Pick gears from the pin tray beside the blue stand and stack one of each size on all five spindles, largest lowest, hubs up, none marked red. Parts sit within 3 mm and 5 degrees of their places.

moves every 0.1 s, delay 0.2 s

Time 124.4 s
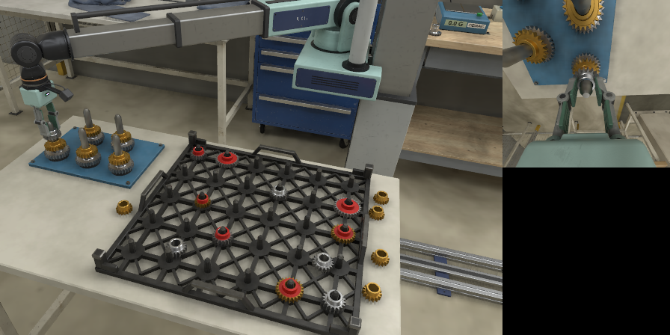C537 R362655505504600494469496405030e386598514

hold
hold
R500501500500500500516
hold
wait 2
R500500500
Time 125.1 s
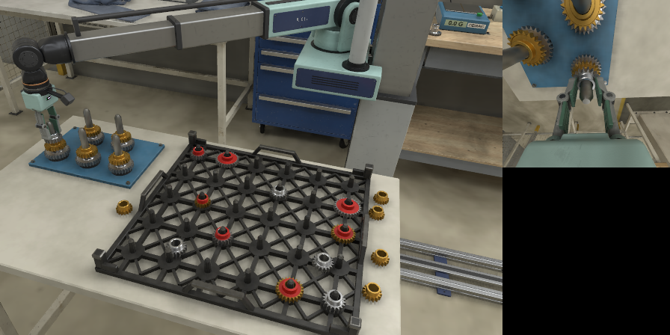C537 R362655505504600494469496405044e386599514

hold
R500497500
R500491500
R500479500
R499466500
R502459498
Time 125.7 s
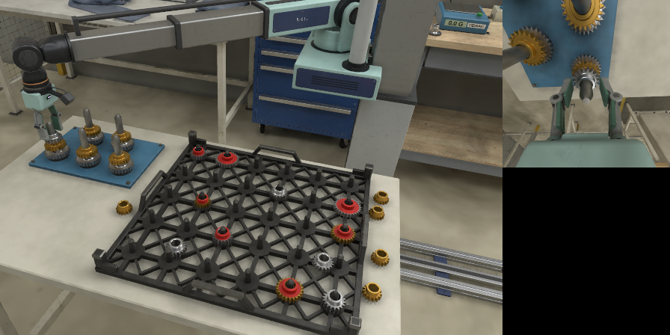C537 R362653505504600494469496405046e386597514

R506461494
R517469485500502500500
R530479474500506500500
R543488463500510500500
R551494455500514500500
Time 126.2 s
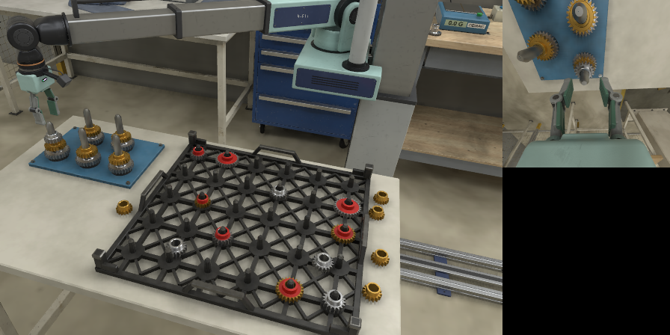C537 R366640502503600494467496406046e390585511

R555497451500516500500
R558500449500517500500
R559503448500517500500
R559507448500517499500
R558511448500518499500
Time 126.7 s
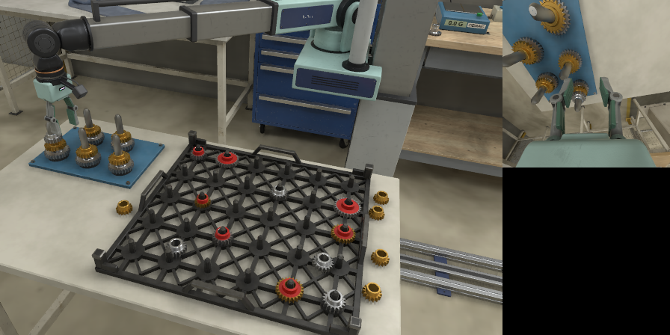C537 R388638483502600494448496414046e410584494

R558514449500518499500
R558515449500518500500
R558515450500518500500
R557516450500517500500
R556516450500517500500
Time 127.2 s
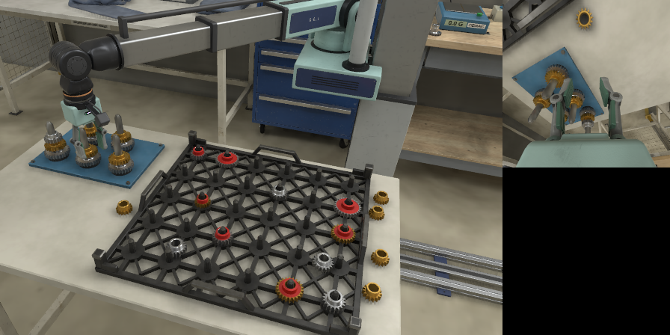C537 R412643463501600494429496430046e430589477

R556516449500517500500
R556516449499518500500
R557516449499518500500
R558516449499518500500
R558517449500517500500
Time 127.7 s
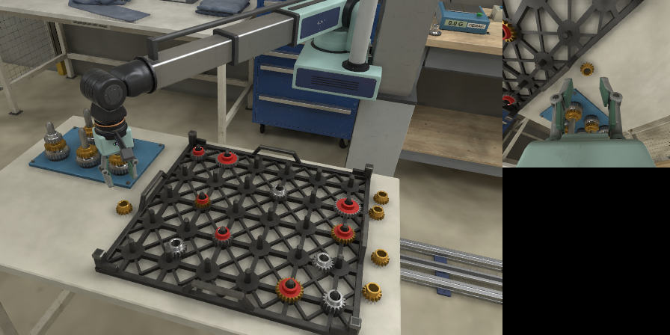C537 R435650443499600494414496449046e450594459

R558517449500517499500
R555517452500517499500
R551515455500516499500
R543513462500514500500
R533509471500510500500
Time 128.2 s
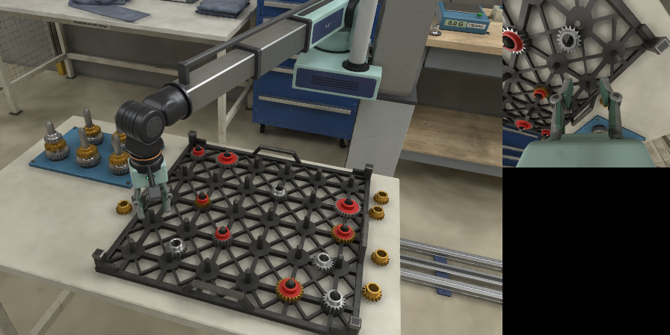C537 R459657422498600494404496472046e470600441

R521506482499506500500
R511503491499503500500
hold
R501501499
hold
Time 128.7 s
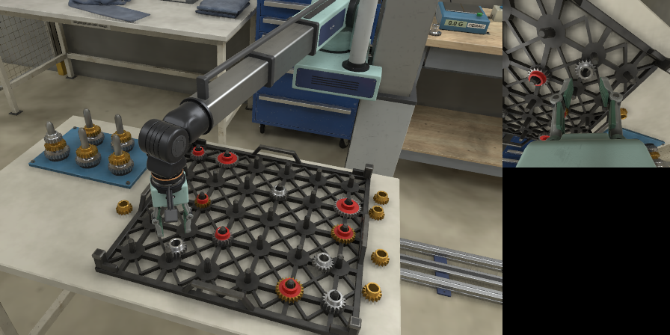C537 R467659415497600494402496479046e477602434

hold
R500506500500500500503
R500512500500500500503
R501521500500500500503
R501527499500500500495
R501525499
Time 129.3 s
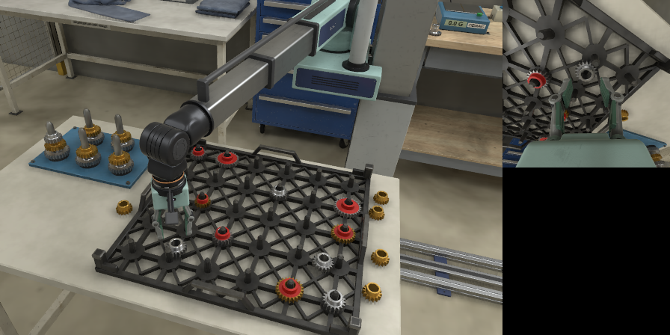C537 R467662415497600494402496479049e477605434

R500520499
R500512500
hold
hold
R500500500500500500472
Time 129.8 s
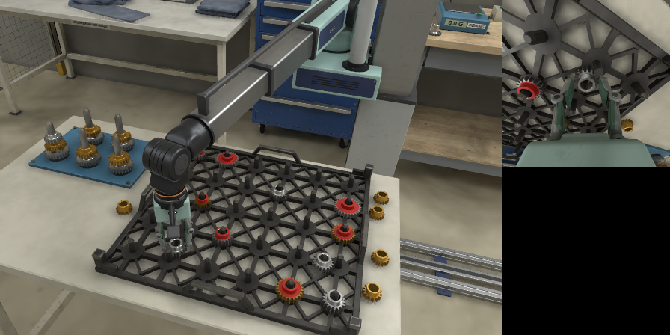C537 R467669415497600494402496479044e478612434

hold
R500500500
hold
R500499500
R500494500
R500488500
R500476500
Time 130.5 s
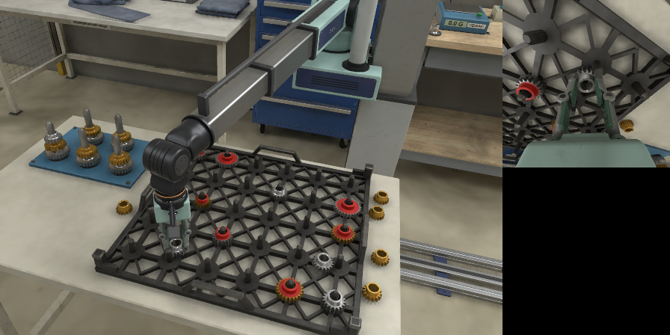C537 R467669415497600494402496479030e478611434

R500467500
R499467500
R499473501
hold
R500492501
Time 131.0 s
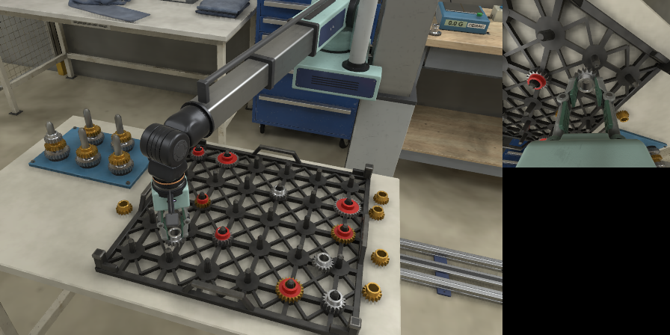C537 R467658415497600494402496479030e477602434

hold
hold
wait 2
R496498504
R492495511500499500500
R482491523500498500500
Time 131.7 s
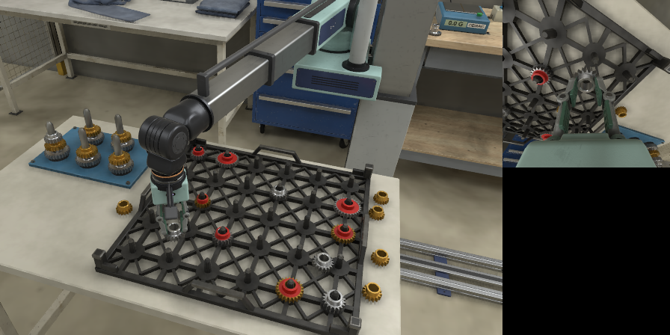C537 R467657415497600494402496479030e477600435

R473486535500497500500
R465482546500497500500
R461478554500496500500
R458477559500496500500
R457477561500496500500
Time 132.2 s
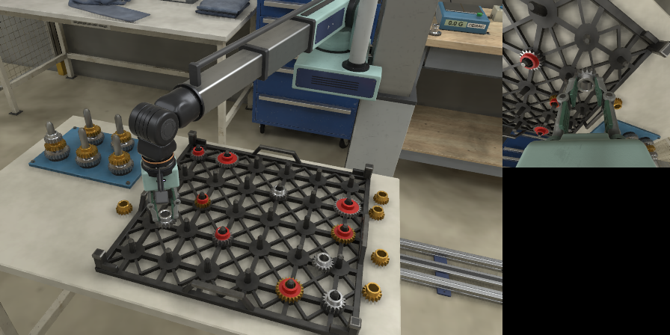C537 R456651429497600494403496476030e468596447

R456477561501496500500
R456476561501495500500
R456476560501495500500
R455477560500495500500
R455478560500496500500
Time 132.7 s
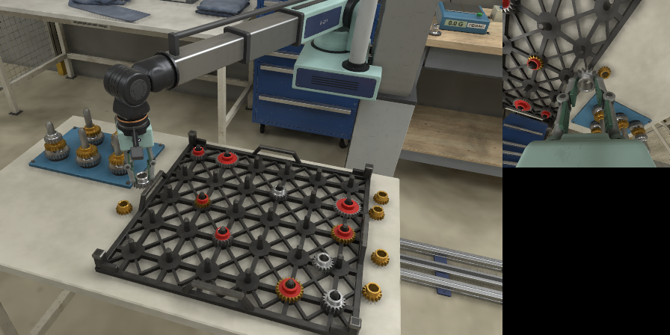C537 R439642453498600494405496470030e454588469

R456479561500496500500
R456481561500496500500
R455484561500495500500
R454489562501495501500
R453494563501496501500
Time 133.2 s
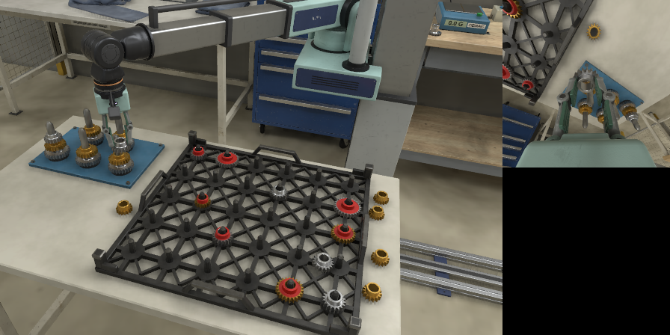C537 R421634477499600493407496464030e438581490

R453497563501496500500
R453499562500496500500
R453499562500495500500
R454499562500495500500
R455501562
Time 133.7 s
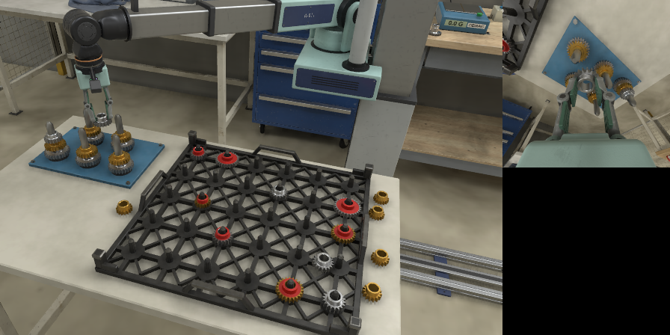C537 R404633499499600494409496459030e422579512

R457503559500497500500
R464509550
R473515538
R484520523
R492521512
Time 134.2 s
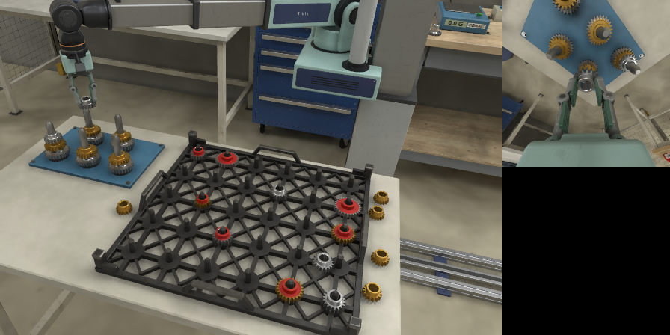C537 R387634522499600493411496455030e407581531

R497521505
R499520502
R500520500
R500521500
R500527499
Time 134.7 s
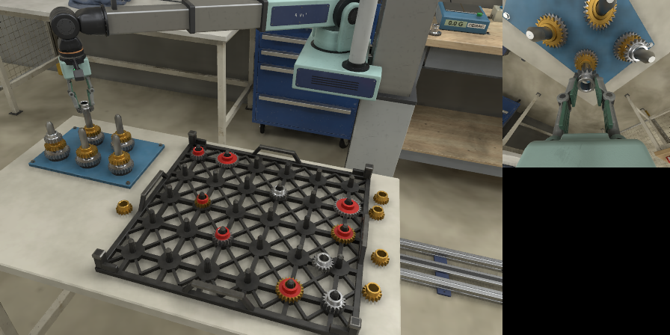C537 R384643526499600493411496455030e406589534

R500531499
R499528499
R499522500
R499513500
hold
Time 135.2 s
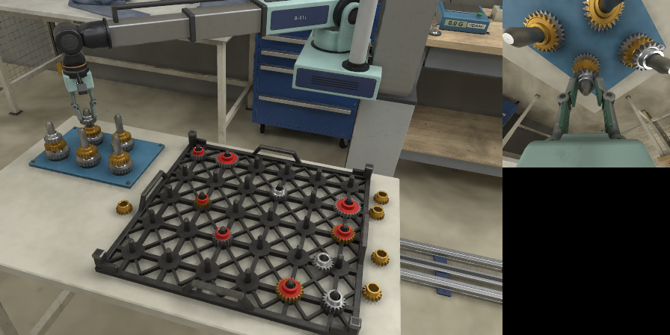C537 R384654526499600494411496455030e406598533

hold
R500500500
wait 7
R500500500500500500516
hold
hold
hold
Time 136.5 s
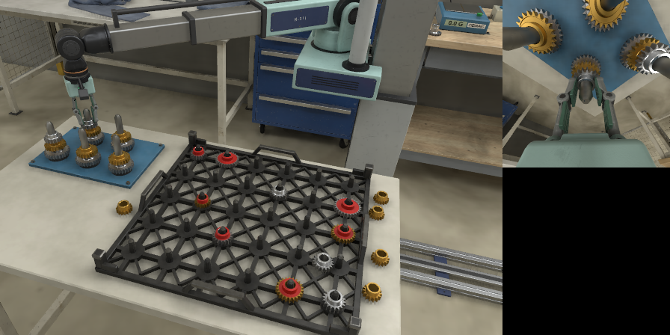C537 R384655526499600493411496455038e406599533

hold
R500497500
R500492500
R500480500
R500467501
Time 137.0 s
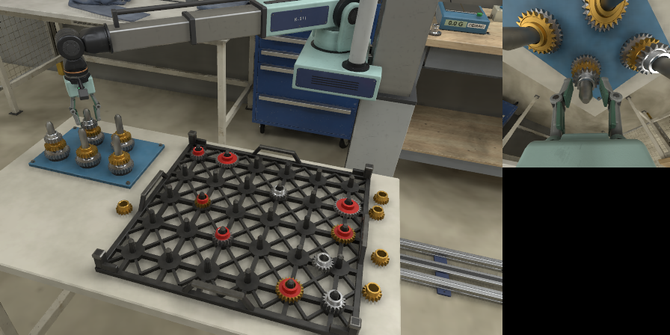C537 R384654526499600493411496455046e406599533

R503460500
R508461498
R520468492500498500500
R535478486500496500500
R550486479500494500500
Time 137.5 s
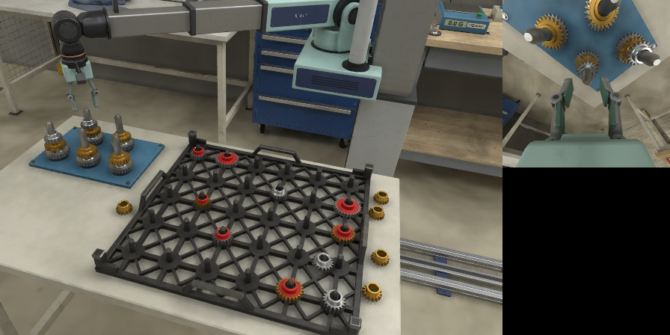C537 R388640525499600493411496454046e408587533

R561493475500492500500
R567497472500490500500
R569499472500489500500
R570501471500489500500
R571503471500489500500
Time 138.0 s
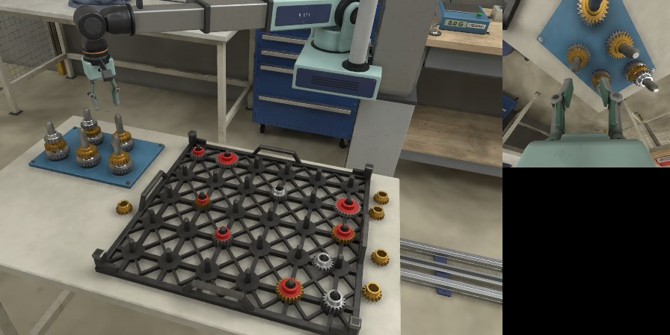C537 R409637516499600493417496445046e430584526

R571506471500489500500
R570509471500488499500
R569511471500488499500
R569513472500489499500
R570513472500489500500
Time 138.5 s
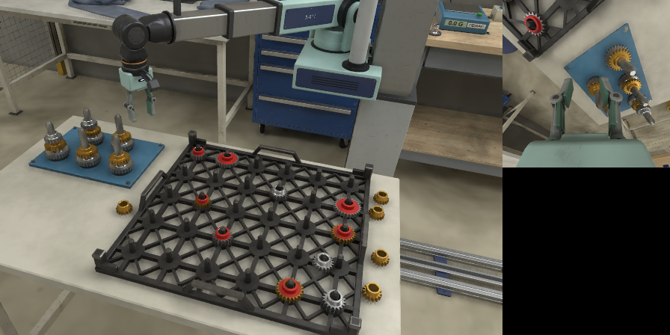C537 R438640503500600494427496431046e455586517

R570513472500489500500
R569513472500489500500
R569513472500489499500
R569514471499489499500
R570514471499488499500
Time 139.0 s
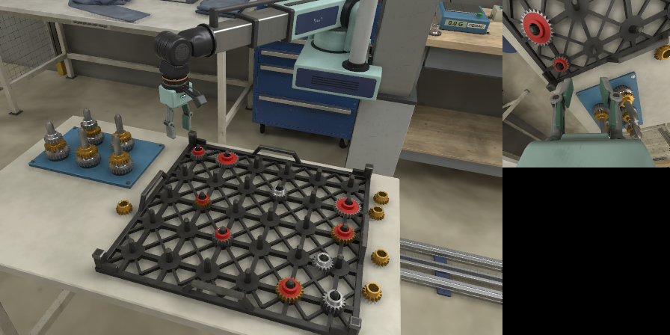C537 R463645493501600494437496422046e480590508

R570515471499488500500
R570514471500489500500
R570514472500489500500
R570514472500489499500
R569515472500489499500
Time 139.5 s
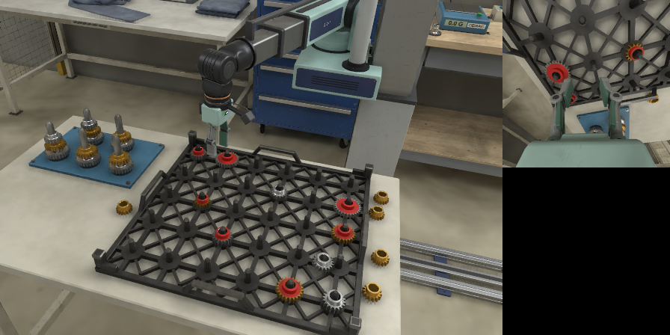C537 R490651482502600494450496413046e505595499

R569515472500489499500
R566514473500489499500
R561513475499490499500
R550511480499492500500
R537508485499494500500
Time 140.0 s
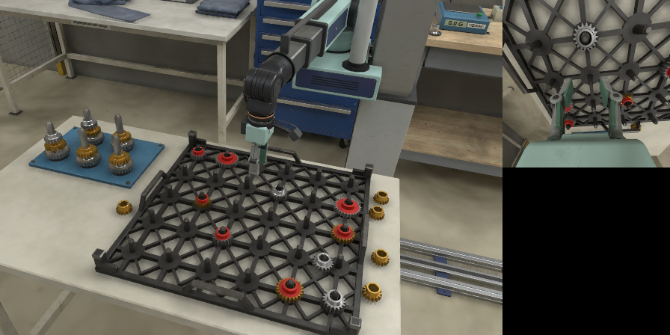C537 R516656471503600495464496407046e527600490

R523504491500496500500
R512502495
hold
hold
hold
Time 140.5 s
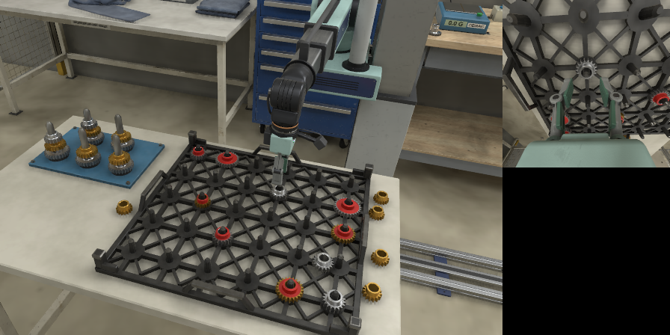C537 R525658467503600495469496405046e536602487

R500501500500500499503
R500506500500500499503
R500512500500500500503
R500520499500500500497
R500526499
R500525499
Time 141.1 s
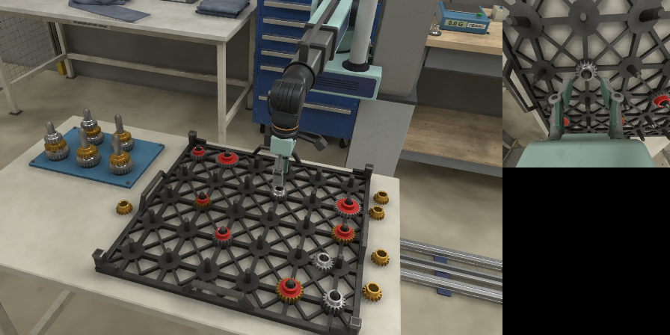C537 R526661466504600495469496405049e536604487

R500520500
R500512500
hold
hold
R500500500500500500472
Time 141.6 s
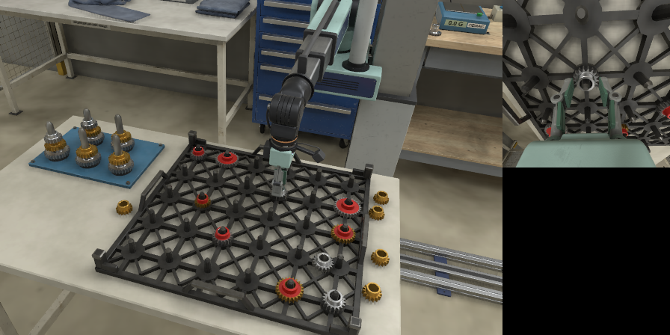C537 R526669466504600495469496405044e535611487

hold
hold
hold
hold
R500495500
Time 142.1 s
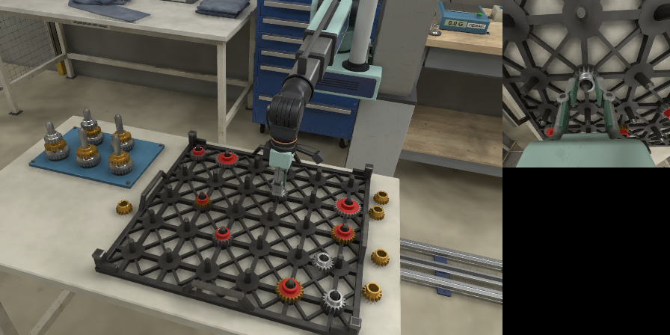C537 R526669466504600495469496405030e535611487

R500488500
R500477500
R500468501
R500468500
R500473500
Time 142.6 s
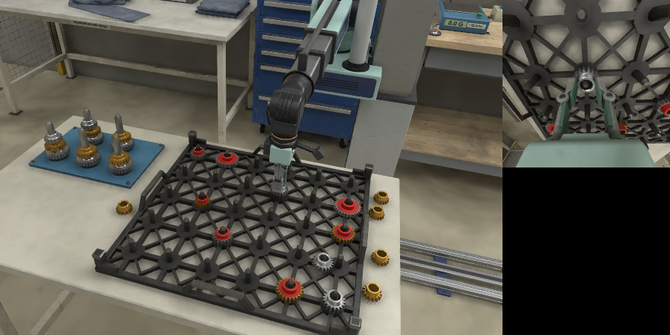C537 R526662466504600495469496405030e535606487

R500484500
hold
hold
hold
hold
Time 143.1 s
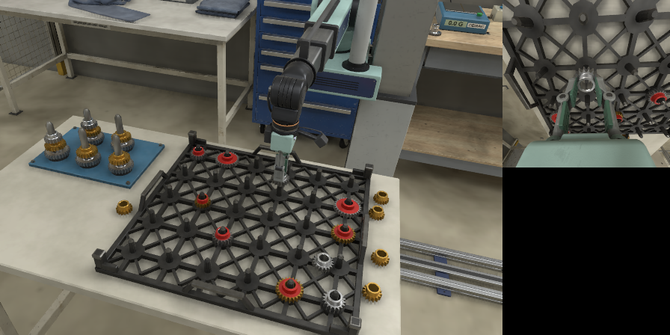C537 R526657466504600495469496405030e535600487

R495498501
R487496503
R473493507
R459490510
R446486512
R438484513
R432482515
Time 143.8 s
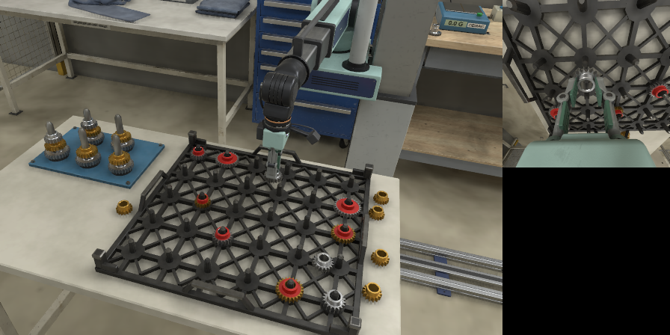C537 R517654468504600495469496405030e526598489

R430482516
R429483517
R429483517
R429482517
R428482517
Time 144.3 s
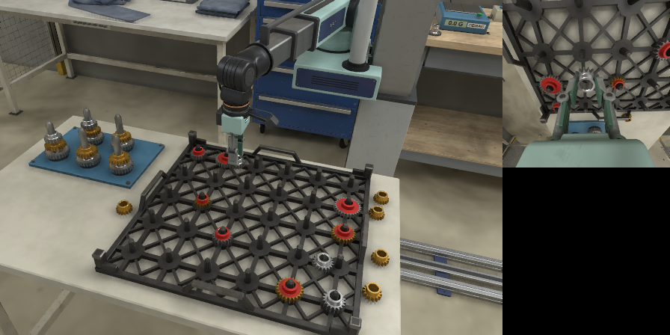C537 R490648474504600495469496405030e502592493

R428482517
R428482517
R428482517
R428482517
R428483517
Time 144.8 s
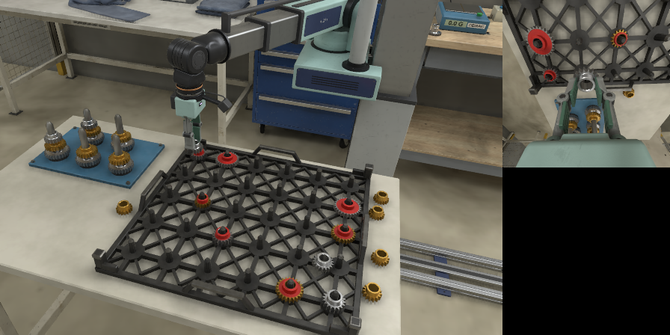C537 R459640481504600495469496405030e477586497

R428484517
R428485517
R427486517
R426490517
R426493517
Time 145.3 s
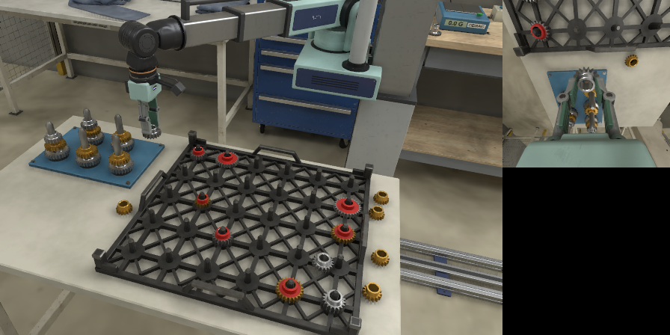C537 R431634488504600495469496405030e451581502

R426497517
R427499517
R430502516
R435505516
R449512513
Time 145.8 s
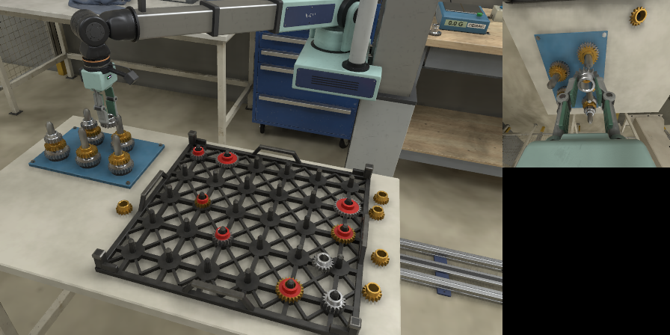C537 R405633494504600495469496405030e423579506

R464518509
R480521505
R491521502
R497519500
R500518499
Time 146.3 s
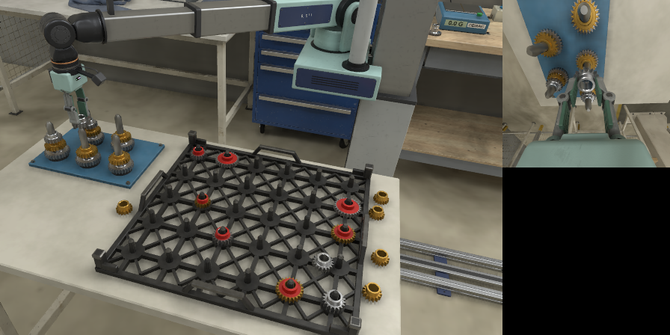C537 R387639498504600495469496405030e410585508

R500518499
R500521499
R500526500
R500530500
R500527500
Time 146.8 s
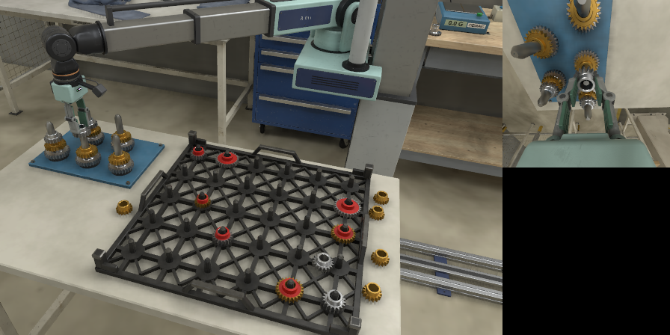C537 R387646498504600495469496405030e410592508

R500521500
R500512501
hold
hold
R500502500
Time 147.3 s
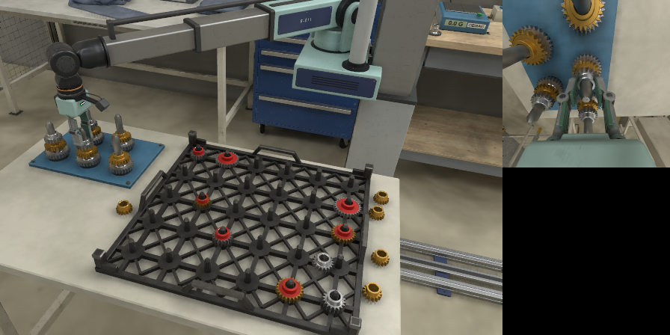C537 R387655498504600495469496405030e410599508

hold
hold
R500500500
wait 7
R500500500500500500515
hold
hold
hold
hold
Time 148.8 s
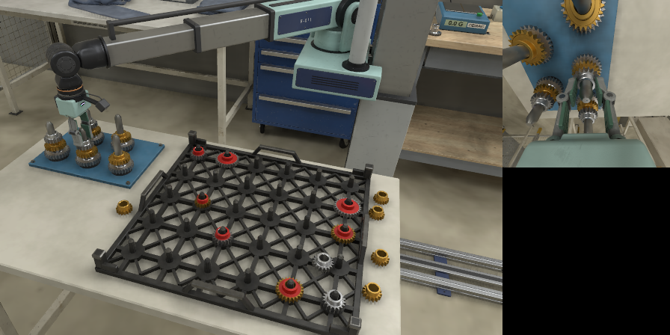C537 R387655498504600495469496405044e410599508

hold
R500499500
R500495500
R501487500
R501473500
R502462499
R505460497
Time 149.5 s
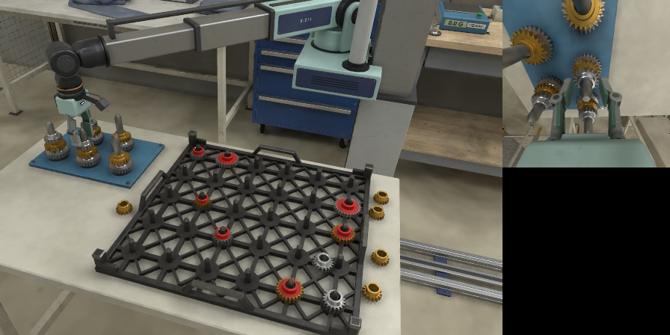C537 R388651498504600495469496405046e410596508

R512465493
R527475485
R542484476
R555491469
R562496465
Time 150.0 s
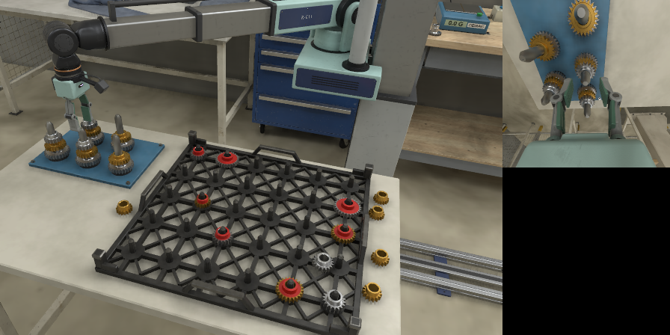C537 R392639495504600495469496405045e416585505

R565499463
R566500462
R567501462
R568503463
R568506463
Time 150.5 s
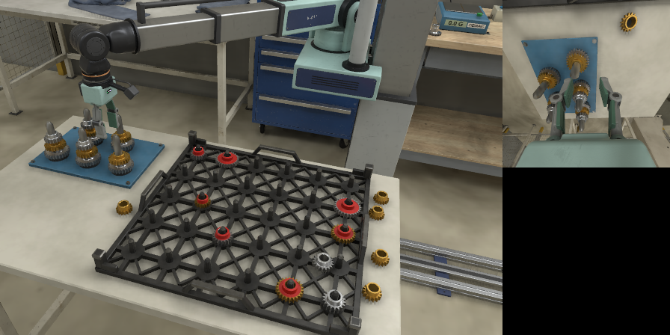C537 R417638481504600495469496405045e440584493

R567508463
R566510463
R566511463
R567512462
R567512461
